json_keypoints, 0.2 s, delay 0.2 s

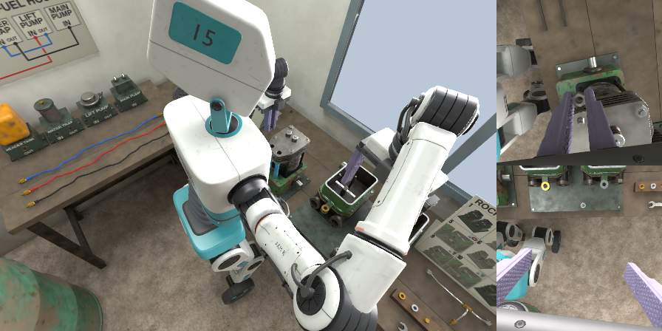R 247 -365 536, 0 0 -100, 0 -100 0, 128. L 316 123 299, 0 1 -100, 99 11 0, 16. Base. Camera -118 -462 1036, 29 51 -81, 87 -49 1
{"right": {"points": [246.7, -364.9, 655.7, 246.7, -291.1, 535.6, 246.7, -439.1, 535.8]}, "left": {"points": [316.4, 122.2, 419.0, 334.0, 124.8, 298.9, 298.0, 120.7, 299.0]}, "base": [0.0, 0.0, 0.000]}

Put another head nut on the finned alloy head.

{"right": {"points": [246.6, -365.0, 655.8, 246.6, -291.0, 535.8, 246.6, -439.0, 535.8]}, "left": {"points": [316.4, 82.4, 429.9, 325.7, 85.4, 309.9, 306.6, 79.0, 309.9]}, "base": [-0.2, 0.0, 0.000]}
